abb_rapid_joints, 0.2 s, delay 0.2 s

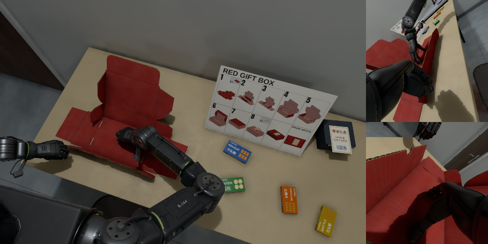R joints 44 39 -78 103 67 -43 -25, 409 -30 12, 2 5 -100, 17 98 5, 81, tips 12 -16 100, 17 89 104, 3 90 105, -10 90 102, -23 88 86. L joints 29 84 -78 141 34 -24 15, 275 185 76, 5 -8 -100, -51 85 -9, 3, tips 13 -32 104, 18 -47 105, 3 -47 105, -11 -48 102, -23 -50 92. Torso joints 750. Base. Camera 140 -334 1027, 38 9 -92, 24 -97 0
T_ROB_R: MoveAbsJ [43.8,38.7,-77.8,102.6,66.6,-42.7,-24.6], vmax, fine, tool0;
T_ROB_R: g_MoveTo 80.6;
T_ROB_R: Set_thumb [12.2,-15.7,100.2];
T_ROB_R: Set_index [17.5,89.0,104.2];
T_ROB_R: Set_middle [3.3,90.0,105.1];
T_ROB_R: Set_ring [-10.4,90.3,102.1];
T_ROB_R: Set_little [-23.5,87.7,85.8];
T_ROB_L: MoveAbsJ [29.0,84.3,-78.4,140.7,34.4,-24.4,15.1], vmax, fine, tool0;
T_ROB_L: g_MoveTo 3.1;
T_ROB_L: Set_thumb [12.8,-31.6,104.3];
T_ROB_L: Set_index [17.6,-47.4,104.9];
T_ROB_L: Set_middle [3.2,-47.3,105.3];
T_ROB_L: Set_ring [-10.5,-47.7,102.0];
T_ROB_L: Set_little [-23.3,-49.7,91.8];
Set_torso [750.3];
Set_base [0.0,0.0,0.0];

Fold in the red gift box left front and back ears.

T_ROB_R: MoveAbsJ [43.9,38.2,-78.3,101.7,66.0,-43.8,-24.1], vmax, fine, tool0;
T_ROB_R: g_MoveTo 77.2;
T_ROB_R: Set_thumb [12.8,-13.4,100.3];
T_ROB_R: Set_index [18.1,88.8,104.7];
T_ROB_R: Set_middle [3.4,75.5,107.1];
T_ROB_R: Set_ring [-10.4,90.5,102.0];
T_ROB_R: Set_little [-24.0,88.2,85.3];
T_ROB_L: MoveAbsJ [24.7,78.9,-79.3,137.0,26.1,-24.2,18.2], vmax, fine, tool0;
T_ROB_L: g_MoveTo 3.3;
T_ROB_L: Set_thumb [12.8,-31.7,104.3];
T_ROB_L: Set_index [17.6,-47.2,105.0];
T_ROB_L: Set_middle [3.2,-47.4,105.4];
T_ROB_L: Set_ring [-10.5,-48.0,102.0];
T_ROB_L: Set_little [-23.3,-49.9,91.8];
